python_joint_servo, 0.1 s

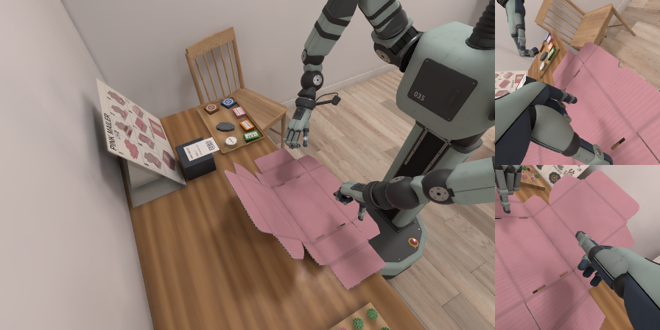R joints 141 1 -18 130 -45 16 -30, 445 -155 921, -3 26 -96, 93 35 7, 0, tips 54 81 67, 20 68 88, 4 71 93, -11 66 89. L joints 125 30 31 113 5 -14 -94, 452 86 887, 9 1 -100, -10 100 0, 57, tips 12 8 104, 13 -86 105, 5 -37 63, -8 -34 56. Torso joints 705. Base. Camera 844 314 1528, -25 -60 -76, -89 45 -6
right.servo_j([2.458, 0.009, -0.322, 2.274, -0.783, 0.286, -0.525])
right.gripper.move(0.000)
right.move_thumb(0.054, 0.081, 0.067)
right.move_index(0.020, 0.068, 0.088)
right.move_middle(0.004, 0.071, 0.093)
right.move_ring(-0.011, 0.066, 0.089)
left.servo_j([2.189, 0.523, 0.538, 1.976, 0.082, -0.239, -1.634])
left.gripper.move(0.057)
left.move_thumb(0.012, 0.008, 0.104)
left.move_index(0.013, -0.086, 0.105)
left.move_middle(0.005, -0.037, 0.063)
left.move_ring(-0.008, -0.034, 0.056)
torso.move(0.705)
base.move(0.000, 0.000, 0.000)

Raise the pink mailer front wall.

right.servo_j([2.440, 0.007, -0.316, 2.242, -0.776, 0.276, -0.505])
right.move_index(0.019, 0.067, 0.088)
left.servo_j([2.170, 0.514, 0.540, 1.942, 0.077, -0.258, -1.635])
left.move_thumb(0.013, 0.008, 0.104)
left.move_index(0.013, -0.087, 0.105)
base.move(-0.043, -0.003, 0.001)
